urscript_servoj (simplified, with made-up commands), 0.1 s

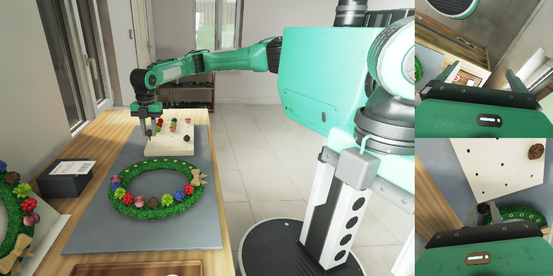R joints 75 55 -81 99 81 -89 -19, 592 -323 107, 0 0 -100, -90 45 0, 28. L joints 85 82 -71 127 -82 101 -135, 416 401 253, 0 0 -100, 0 100 0, 110. Torso joints 607. Base. Camera 677 544 485, -32 -84 -43, -94 35 1
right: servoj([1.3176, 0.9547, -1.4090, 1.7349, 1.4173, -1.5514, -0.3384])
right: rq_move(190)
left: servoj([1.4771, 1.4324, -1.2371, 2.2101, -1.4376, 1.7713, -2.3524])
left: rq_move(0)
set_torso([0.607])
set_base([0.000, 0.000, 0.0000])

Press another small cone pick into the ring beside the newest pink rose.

right: servoj([1.3386, 0.8558, -1.4010, 1.6661, 1.4168, -1.5816, -0.3124])
right: rq_move(254)
left: servoj([1.4768, 1.4318, -1.2374, 2.2090, -1.4378, 1.7711, -2.3530])
set_base([0.000, 0.000, -0.0002])
